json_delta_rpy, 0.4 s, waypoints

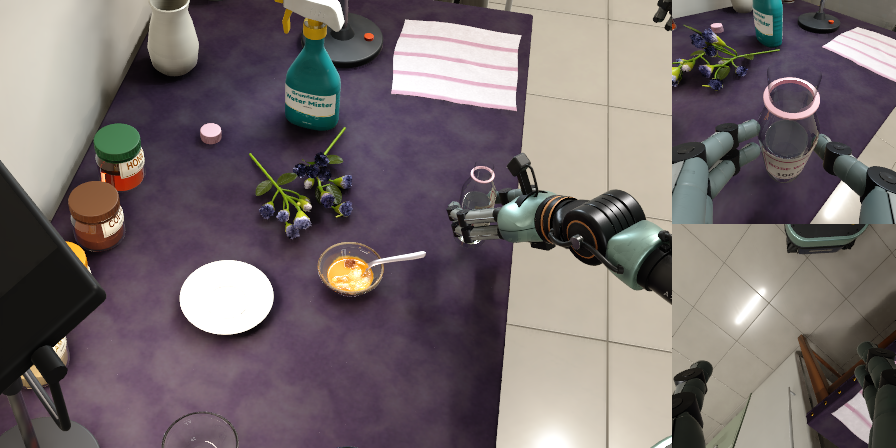R 544 -238 173, 0 0 -100, 0 100 0, 126, tips 0 -75 146, 12 74 147, -12 74 147. L 467 240 66, 81 1 -59, 0 -100 0, 46, tips 0 34 146, 12 -29 147, -12 -29 147. Camera -157 951 1037, 53 -41 -74, -57 -82 4

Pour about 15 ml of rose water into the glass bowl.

{"right": {"position": {"x": 0.0, "y": 0.1, "z": 0.0}}, "left": {"grip": 0.21, "thumb": {"thumb_x": 0.0, "thumb_y": -6.8, "thumb_z": -1.8}, "index": {"index_x": 0.0, "index_y": 8.2, "index_z": -1.4}, "middle": {"middle_x": 0.0, "middle_y": 7.5, "middle_z": -1.3}}}
